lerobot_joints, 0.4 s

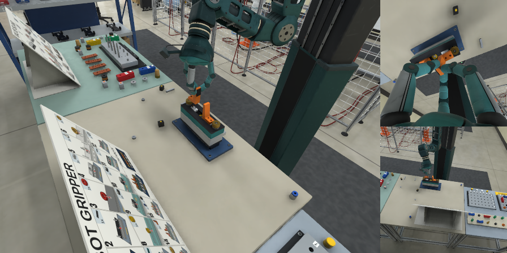R joints -7 -6 122 32 -91 134, 354 95 188, -2 1 -100, -48 -88 1, 9, tips 0 -18 152, 2 1 145, -16 9 152. Torso joints 842. Base. Camera 469 658 551, -13 -72 -68, -99 15 4
{"j1.pos": -7.1, "j2.pos": -6.1, "j3.pos": 122.5, "j4.pos": 32.0, "j5.pos": -91.2, "j6.pos": 134.3, "grip.pos": 6, "thumb_x.pos": 0.0, "thumb_y.pos": -17.7, "thumb_z.pos": 151.9, "index_x.pos": 2.3, "index_y.pos": 1.3, "index_z.pos": 144.7, "middle_x.pos": -15.6, "middle_y.pos": 9.0, "middle_z.pos": 151.9, "t1.pos": 842.3, "forward.pos": 0.0, "left.pos": 0.0, "turn_left.pos": 0.0}

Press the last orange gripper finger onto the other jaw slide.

{"j1.pos": -9.3, "j2.pos": -8.2, "j3.pos": 121.5, "j4.pos": 29.3, "j5.pos": -85.6, "j6.pos": 138.5, "grip.pos": 0, "thumb_x.pos": 0.0, "thumb_y.pos": -5.1, "thumb_z.pos": 146.0, "index_x.pos": 2.1, "index_y.pos": 1.0, "index_z.pos": 144.6, "middle_x.pos": -0.6, "middle_y.pos": -1.0, "middle_z.pos": 142.9, "t1.pos": 842.4, "forward.pos": -0.1, "left.pos": 0.0, "turn_left.pos": 0.0}
